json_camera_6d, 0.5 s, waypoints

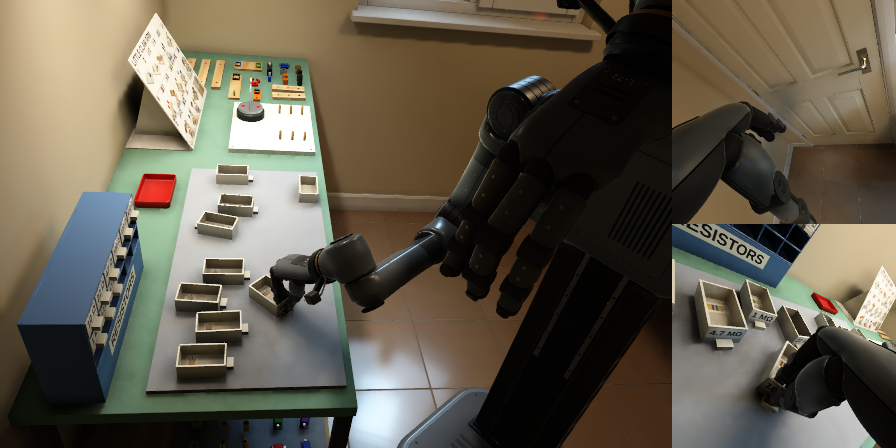R -103 155 1054, -18 74 64, -78 -50 36, 0, tips 16 37 125, 24 54 126, 6 53 126, -13 40 67. L 135 12 390, -10 79 61, 75 -34 57, 96, tips 17 13 122, 29 -106 123, 6 -107 125, -18 -107 121. Camera 812, 11 -79 -61
{"right": {"position": [-0.103, 0.155, 1.054], "rotation": [-0.594, 0.440, -0.673, -0.784, -0.504, 0.363], "gripper": 0.000, "thumb": [0.016, 0.037, 0.125], "index": [0.024, 0.054, 0.126], "middle": [0.006, 0.053, 0.126], "ring": [-0.013, 0.040, 0.067]}, "left": {"position": [0.135, 0.012, 0.390], "rotation": [-0.655, -0.514, 0.555, 0.749, -0.339, 0.569], "gripper": 0.096, "thumb": [0.017, 0.013, 0.122], "index": [0.029, -0.106, 0.123], "middle": [0.006, -0.107, 0.125], "ring": [-0.018, -0.107, 0.121]}}

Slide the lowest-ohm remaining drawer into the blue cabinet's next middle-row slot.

{"right": {"position": [-0.140, 0.103, 1.008], "rotation": [-0.439, 0.509, -0.740, -0.871, -0.442, 0.213], "gripper": 0.000, "thumb": [0.022, 0.074, 0.104], "index": [0.022, 0.033, 0.115], "middle": [0.006, 0.035, 0.114], "ring": [-0.013, 0.041, 0.061]}, "left": {"position": [0.135, 0.011, 0.391], "rotation": [-0.653, -0.514, 0.556, 0.750, -0.338, 0.568], "gripper": 0.096, "thumb": [0.017, 0.013, 0.122], "index": [0.029, -0.106, 0.123], "middle": [0.006, -0.107, 0.125], "ring": [-0.018, -0.107, 0.121]}}
